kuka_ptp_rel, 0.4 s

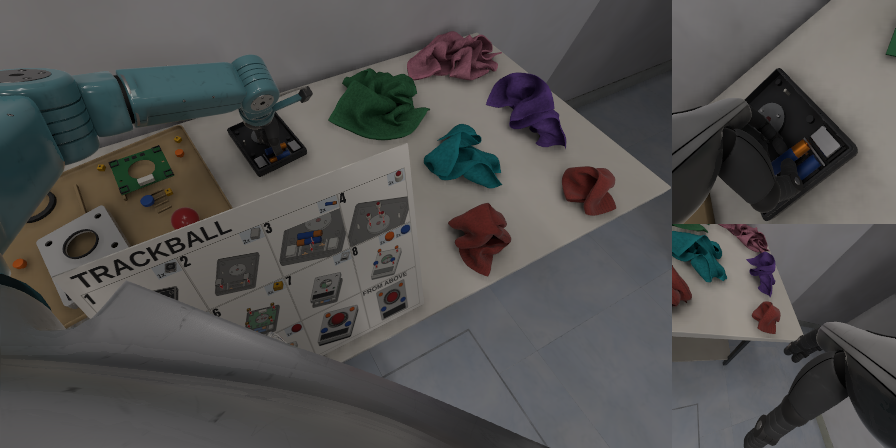R joints -7 53 27 130 54 -84 19, 392 -410 189, 0 0 -100, 100 0 0, 96, tips 15 -12 123, 21 106 124, 4 106 125. L joints 69 44 -84 76 51 -71 95, 554 331 17, -13 -24 -96, -58 -77 26, 3, tips 18 -33 107, 18 -57 108, 7 -45 63. Torso joints 329. Base. Head 20 60. Camera 123 23 567, 47 17 -87, 34 -94 0

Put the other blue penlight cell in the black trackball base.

R: PTP_REL {A1 0.11, A2 0.06, A3 -0.15, A4 -0.08, A5 -0.02, A6 0.02, A7 0.04}
L: PTP_REL {A1 -0.58, A2 -0.50, A3 -0.02, A4 -1.13, A5 -0.27, A6 0.83, A7 -0.21}
L: GRIP(0.3)
